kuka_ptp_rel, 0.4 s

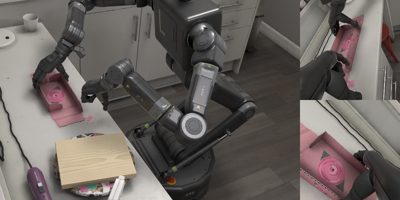R joints 88 30 -87 99 46 -70 64, 577 -57 789, 1 0 -100, 98 20 1, 96, tips 15 -16 120, 21 112 120, 4 108 124, -13 106 122, -28 104 102. L joints 54 45 -43 121 61 -77 11, 464 131 808, 1 0 -100, -68 73 0, 51, tips 15 -2 125, 15 -93 125, 7 -43 75, -10 -40 66, -22 -39 60. Torso joints 180. Base. Camera 847 1211 1775, -39 -67 -63, -90 42 10

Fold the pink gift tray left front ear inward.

R: PTP_REL {A1 -0.01, A2 -0.01, A3 -0.01, A4 -0.06, A5 0.01, A6 0.03, A7 -0.03}
R: GRIP(95.1)
L: PTP_REL {A1 1.06, A2 -1.53, A3 -0.92, A4 -6.62, A5 2.20, A6 2.14, A7 -6.61}
L: GRIP(51.7)
